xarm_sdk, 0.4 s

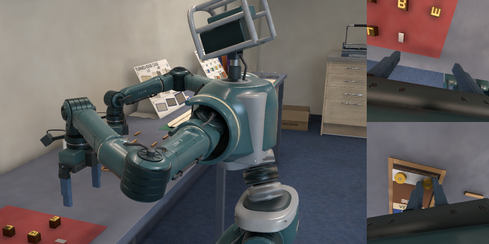R 487 -89 34, -2 0 -100, 44 -90 -1, 20. L 311 388 115, 0 0 -100, -2 -100 0, 109. Base. Camera -267 1193 557, 35 -90 -26, -93 -36 0
right.set_servo_cartesian([487.3, -88.9, 34.0, -179.6, 0.8, 26.3])
right.set_gripper_position(156)
left.set_servo_cartesian([311.0, 387.7, 115.4, -179.9, -0.2, -1.3])
left.set_gripper_position(842)
base.move(0.0, 0.0, 0.0)

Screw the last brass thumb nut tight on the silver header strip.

right.set_servo_cartesian([488.1, -88.4, 35.1, -180.2, 0.4, -13.8])
right.set_gripper_position(77)
left.set_servo_cartesian([311.1, 387.6, 115.2, -179.9, -0.2, -1.3])
base.move(-0.1, -0.1, 0.0)
